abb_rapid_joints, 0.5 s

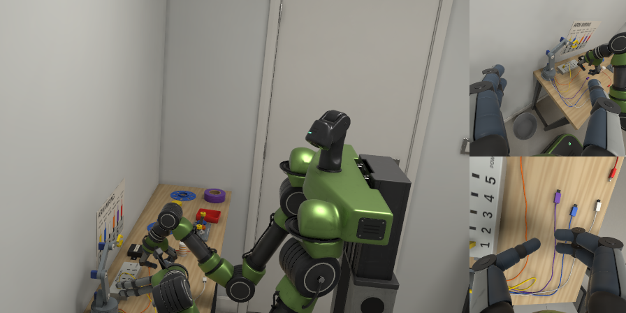R joints 1 19 119 -3 -108 153, 531 -275 101, -14 -32 -94, -92 -30 24, 20, tips 0 -19 129, 12 17 130, -12 18 131. L joints 20 18 137 97 -107 86, 499 139 315, 67 -63 -39, -63 -76 14, 126, tips 0 75 145, 12 -74 147, -12 -74 147. Torso joints 504. Base. Camera 255 1310 1046, 3 -95 -30, -99 -6 9
T_ROB_R: MoveAbsJ [0.7,18.6,118.8,-2.7,-108.3,152.8], vmax, fine, tool0;
T_ROB_R: g_MoveTo 19.6;
T_ROB_R: Set_thumb [0.0,-19.0,129.2];
T_ROB_R: Set_index [11.5,17.3,130.1];
T_ROB_R: Set_middle [-11.5,18.1,130.7];
T_ROB_L: MoveAbsJ [19.9,17.8,136.9,97.1,-106.5,85.9], vmax, fine, tool0;
T_ROB_L: g_MoveTo 126.1;
T_ROB_L: Set_thumb [0.0,75.2,145.4];
T_ROB_L: Set_index [11.5,-74.1,146.5];
T_ROB_L: Set_middle [-11.5,-74.1,146.5];
Set_torso [503.5];
Set_base [0.0,0.0,0.0];

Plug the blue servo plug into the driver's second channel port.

T_ROB_R: MoveAbsJ [-15.3,1.8,118.9,-41.8,-95.3,149.4], vmax, fine, tool0;
T_ROB_R: g_MoveTo 19.7;
T_ROB_R: Set_thumb [0.0,-18.9,129.3];
T_ROB_R: Set_index [11.5,17.5,130.3];
T_ROB_R: Set_middle [-11.5,17.6,130.8];
T_ROB_L: MoveAbsJ [19.9,17.7,136.8,97.1,-106.5,85.8], vmax, fine, tool0;
